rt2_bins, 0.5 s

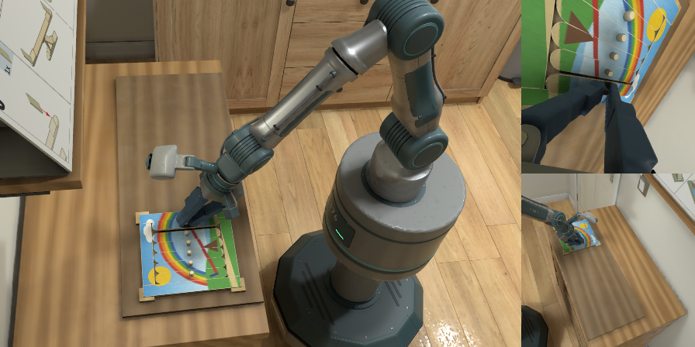R 606 29 44, 51 -6 -86, 85 -9 52, 8. Camera 800 729 1143, -29 -55 -78, -94 34 10

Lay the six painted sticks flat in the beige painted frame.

0 128 128 126 127 128 127 232
